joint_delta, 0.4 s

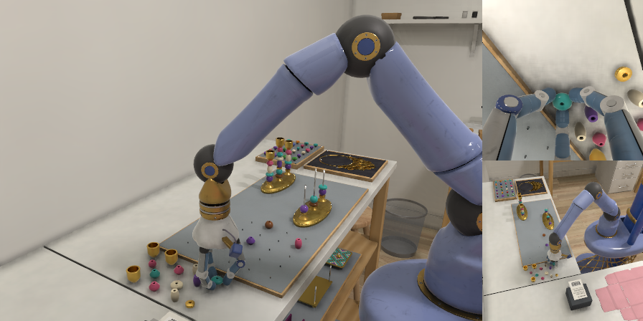R joints -17 34 6 103 -5 43 -5, 495 168 835, 0 0 -100, 87 50 0, 21, tips 0 -19 147, 15 9 147, -17 9 147. Torso joints 480. Base. Camera 92 715 1330, 50 -80 -33, -85 -53 0

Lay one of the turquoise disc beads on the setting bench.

R500501500500500498500506t500497500i503501500m497502500 B500500500
